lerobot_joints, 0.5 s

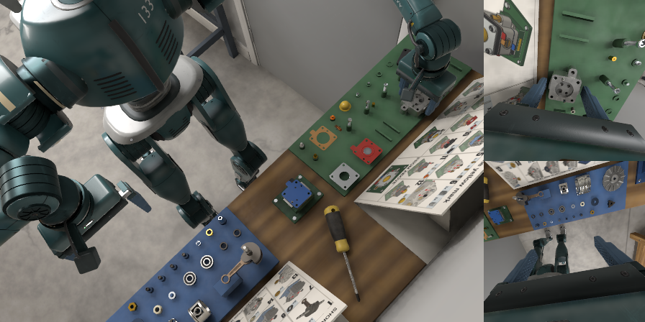R joints 95 57 -65 121 -71 113 -111, 348 -229 298, 0 0 -100, 0 -100 0, 110. L joints 77 64 -93 82 -94 75 -75, 480 428 34, 0 0 -100, -100 6 0, 67. Torso joints 481. Base. Camera 692 -94 888, -42 14 -89, 66 72 -20
{"right_j1.pos": 95.2, "right_j2.pos": 56.7, "right_j3.pos": -64.7, "right_j4.pos": 121.4, "right_j5.pos": -70.9, "right_j6.pos": 113.3, "right_j7.pos": -110.6, "right_grip.pos": 100, "left_j1.pos": 77.2, "left_j2.pos": 64.2, "left_j3.pos": -92.9, "left_j4.pos": 81.9, "left_j5.pos": -93.7, "left_j6.pos": 74.9, "left_j7.pos": -75.1, "left_grip.pos": 61, "t1.pos": 480.7, "forward.pos": 0.0, "left.pos": 0.0, "turn_left.pos": 0.0}

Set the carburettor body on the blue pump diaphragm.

{"right_j1.pos": 95.2, "right_j2.pos": 56.7, "right_j3.pos": -64.7, "right_j4.pos": 121.4, "right_j5.pos": -70.9, "right_j6.pos": 113.3, "right_j7.pos": -110.6, "right_grip.pos": 100, "left_j1.pos": 77.2, "left_j2.pos": 64.2, "left_j3.pos": -92.9, "left_j4.pos": 81.8, "left_j5.pos": -93.7, "left_j6.pos": 74.9, "left_j7.pos": -75.1, "left_grip.pos": 40, "t1.pos": 480.7, "forward.pos": -0.1, "left.pos": 0.1, "turn_left.pos": 0.0}
